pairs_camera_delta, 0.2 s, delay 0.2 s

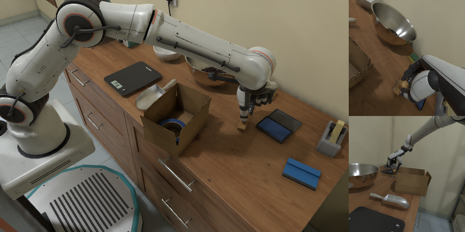R 255 -9 875, 7 76 64, 41 -61 68, 22, tips 22 44 177, 34 87 178, 9 87 178, -14 58 83, -30 58 75. Camera 681, 0 -71 -71

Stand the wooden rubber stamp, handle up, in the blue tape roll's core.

position x=-8 y=-36 z=-38 grip=-16 thumb thumb_x=+1 thumb_y=+15 thumb_z=-4 index index_x=-2 index_y=-8 index_z=-2 middle middle_x=-1 middle_y=-6 middle_z=-3 ring ring_x=-1 ring_y=+2 ring_z=-4 little little_x=+0 little_y=+1 little_z=-3
